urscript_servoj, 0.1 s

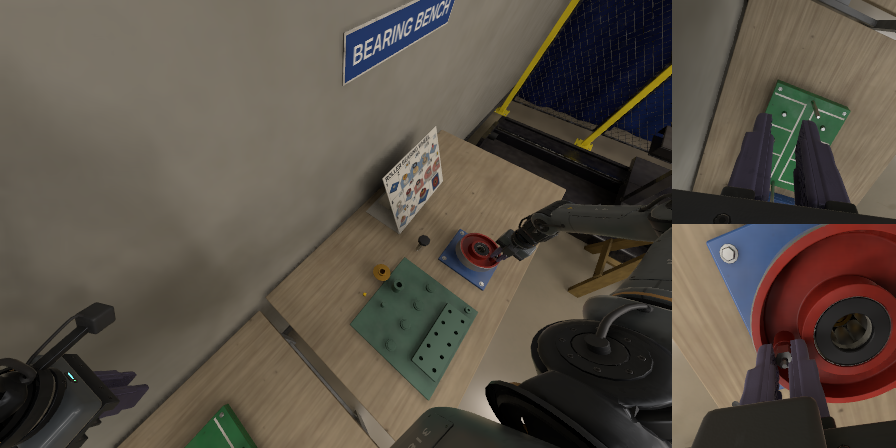R joints 39 94 -103 74 -28 19 -14, 143 -735 968, 0 1 -100, 100 7 0, 13. L joints 145 48 -125 133 -74 31 -78, 358 240 1352, 0 0 -100, -91 -42 0, 21. Torso joints 646. Base. Head -34 59. Camera 216 -38 1764, 42 -29 -86, -57 -82 0
servoj([0.6835, 1.6461, -1.7964, 1.2865, -0.4895, 0.3258, -0.2500]) # right
rq_move(221) # right
servoj([2.5321, 0.8459, -2.1792, 2.3129, -1.2861, 0.5484, -1.3578]) # left
rq_move(199) # left
set_torso([0.646])
set_base([0.000, 0.000, 0.0000])
set_head([-0.6017, 1.0309])

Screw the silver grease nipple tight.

servoj([0.6936, 1.6494, -1.8108, 1.2902, -0.4775, 0.3261, 0.2409]) # right
rq_move(255) # right
set_base([0.000, 0.000, -0.0003])
